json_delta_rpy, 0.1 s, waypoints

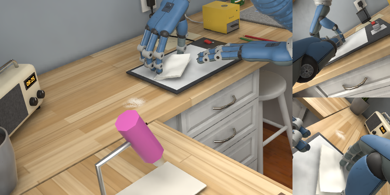R 709 -298 798, 9 -5 -99, 61 79 1, 104, tips 26 10 198, 37 141 200, 7 139 200, -22 140 194. L 459 -169 745, 36 -17 -92, -80 44 -40, 45, tips 93 -165 119, 47 -229 154, 8 -244 162, -31 -231 155. Camera 619 1021 1368, 13 -87 -47, -99 -8 -11

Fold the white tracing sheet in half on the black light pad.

{"right": {"position": {"x": -3.1, "y": -0.8, "z": -7.8}, "rotation": {"roll": -0.1, "pitch": -0.3, "yaw": -0.6}, "grip": 0.69, "thumb": {"thumb_x": 1.1, "thumb_y": 0.8, "thumb_z": 0.0}, "index": {"index_x": 0.2, "index_y": 4.5, "index_z": -0.7}, "middle": {"middle_x": 0.0, "middle_y": -1.0, "middle_z": 0.0}, "ring": {"ring_x": 0.0, "ring_y": -4.0, "ring_z": 0.0}}, "left": {"position": {"x": -1.4, "y": -0.2, "z": 0.2}, "grip": 0.29, "thumb": {"thumb_x": -1.1, "thumb_y": -0.1, "thumb_z": -0.5}, "index": {"index_x": -0.3, "index_y": -0.2, "index_z": 0.4}, "middle": {"middle_x": 0.0, "middle_y": 0.1, "middle_z": 0.1}, "ring": {"ring_x": 0.1, "ring_y": 1.1, "ring_z": 0.0}}}
